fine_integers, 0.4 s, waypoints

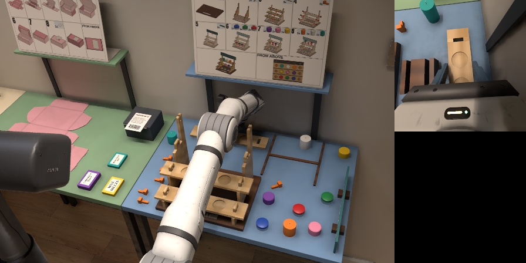R 784 -163 21, 25 56 -79, 92 -40 0, 58. Base. Camera -417 -141 1090, 75 4 -66, -4 -99 -11
78376,-16289,2075,-22407,-14618,-7690,5769,0,0,0

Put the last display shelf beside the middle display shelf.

75858,-14950,9615,-24981,-10129,-9810,4781,-2,0,-2
